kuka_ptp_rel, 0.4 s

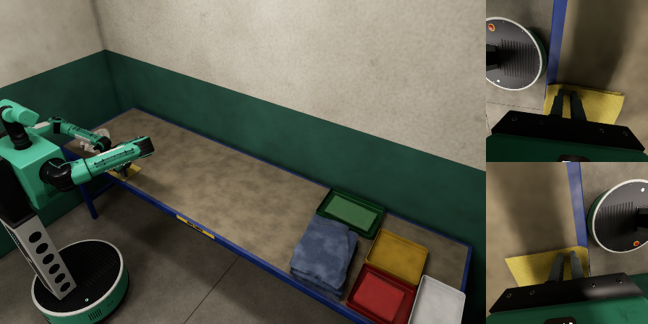R joints 93 22 -121 108 83 -61 -4, 491 -70 16, 0 0 -100, -100 0 0, 14. L joints 69 29 -92 107 69 -84 -10, 492 65 18, -1 0 -100, 100 -1 -1, 14. Torso joints 641. Base. Camera -439 -1634 1470, 64 44 -63, 56 -83 0

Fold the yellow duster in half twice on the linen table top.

R: PTP_REL {A1 -0.01, A2 0.28, A3 -0.18, A4 2.54, A5 -1.50, A6 -0.19, A7 2.64}
L: PTP_REL {A1 -0.51, A2 0.51, A3 -0.29, A4 2.48, A5 -0.79, A6 -0.39, A7 1.98}
L: GRIP(13.6)
